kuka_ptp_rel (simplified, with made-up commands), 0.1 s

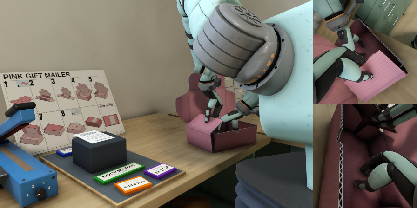R joints 112 45 -132 104 -13 -7 120, 502 -79 816, 7 2 -100, 46 89 5, 23, tips 13 22 104, 18 57 105, 3 57 105. L joints 138 25 -139 100 -33 22 145, 467 22 900, -3 34 -94, -28 90 34, 2, tips 11 -31 105, 18 -48 106, 4 -45 106. Torso joints 208. Base. Camera -318 511 1118, 92 -34 -17, -34 -94 1

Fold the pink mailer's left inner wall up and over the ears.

R: PTP_REL {A1 0.07, A2 -0.11, A3 -0.05, A4 -0.01, A5 0.08, A6 -0.04, A7 0.05}
R: GRIP(20.0)
L: PTP_REL {A1 -0.89, A2 2.73, A3 0.61, A4 1.40, A5 -0.50, A6 -1.37, A7 -1.63}
L: GRIP(0.0)
